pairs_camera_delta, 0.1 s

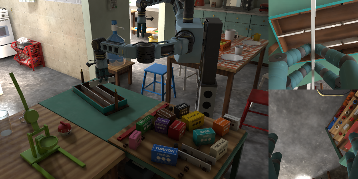R 58 -432 1911, 2 89 45, -16 45 -88, 112, tips 19 -66 131, 19 66 131, -19 66 131, -19 -66 131. L -191 -61 1499, 3 89 45, -46 -39 80, 0, tips 18 7 130, 19 -8 130, -19 -8 131, -19 7 131. Base. Camera 779, -2 -89 -45

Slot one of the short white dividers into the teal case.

R: position x=+0 y=+0 z=+0 rotation rx=-0.1 ry=+0.1 rz=-0.1 | L: position x=-34 y=-4 z=+58 rotation rx=+0.0 ry=-7.5 rz=-2.8 thumb thumb_x=+0 thumb_y=-20 thumb_z=-11 index index_x=+0 index_y=+30 index_z=-20 middle middle_x=+0 middle_y=+31 middle_z=-21 ring ring_x=+0 ring_y=-31 ring_z=-20 | base forward=+0 left=+0 turn_left=+0.0
